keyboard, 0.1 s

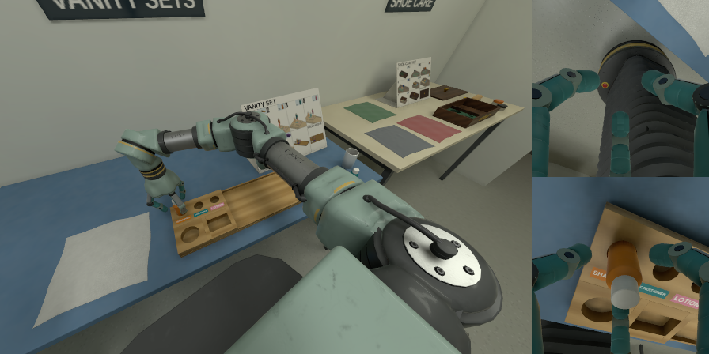R -302 492 361, 4 100 0, 93 -4 36, 58, tips 0 -37 146, 32 19 146, -32 19 146. L -444 366 4, 0 100 0, -7 0 100, 43, tips 0 30 147, 25 -15 147, -26 -15 147. Base. Camera 564, 0 70 71, 100 0 0

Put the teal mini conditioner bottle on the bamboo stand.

R> d5 r15 w1
